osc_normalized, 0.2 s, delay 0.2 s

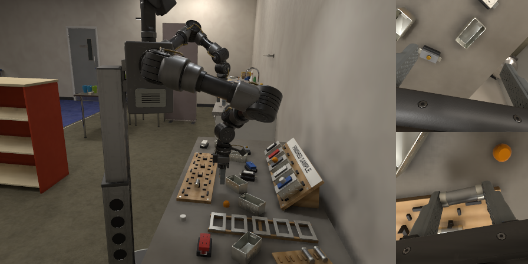R 342 -202 92, 0 0 -100, -25 -97 0, 53. L 501 386 318, 0 0 -100, 0 100 0, 110. Base. Camera 9 -1212 619, 20 94 -29, 98 -21 2

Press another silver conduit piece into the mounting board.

[-0.087, 0.280, 0.014, 0.002, -0.001, -0.032, 0.24, 0.000, 0.000, 0.000, 0.000, 0.000, 0.000, -1.00, 0.000, 0.000, 0.000]
